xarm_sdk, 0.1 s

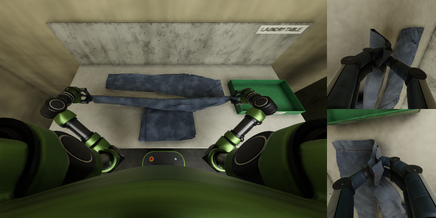R 496 -484 132, 37 0 -93, -93 0 -37, 2, tips 0 -15 145, 12 4 146, -12 4 146. L 484 483 180, 47 0 -88, 88 0 47, 0, tips 0 9 144, 12 -5 147, -12 -5 147. Base. Head 0 63. Camera 96 0 775, 45 0 -89, 0 -100 0
right.set_servo_cartesian([495.8, -483.9, 131.8, -158.3, -0.1, -89.9])
right.set_gripper_position(11)
right.move_thumb(0.0, -14.6, 145.0)
right.move_index(11.5, 4.1, 145.7)
right.move_middle(-11.5, 4.3, 146.1)
left.set_servo_cartesian([483.6, 482.8, 180.2, 152.1, 0.1, 89.8])
left.set_gripper_position(0)
left.move_thumb(0.0, 8.6, 144.5)
left.move_index(11.5, -4.6, 146.6)
left.move_middle(-11.5, -5.3, 147.1)
base.move(0.0, 0.0, 0.0)
head.move(0.1, 63.0)

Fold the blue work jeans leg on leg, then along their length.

right.set_servo_cartesian([495.8, -484.5, 133.1, -158.0, -0.1, -90.0])
right.set_gripper_position(0)
right.move_thumb(0.0, 11.2, 131.6)
right.move_index(11.5, -13.9, 136.7)
right.move_middle(-11.5, -14.6, 136.1)
left.set_servo_cartesian([484.7, 483.9, 181.6, 151.7, 0.1, 89.8])
left.move_thumb(0.0, -15.5, 130.6)
left.move_index(11.5, 15.6, 135.9)
left.move_middle(-11.5, 15.9, 135.6)
base.move(0.0, -0.1, 0.0)
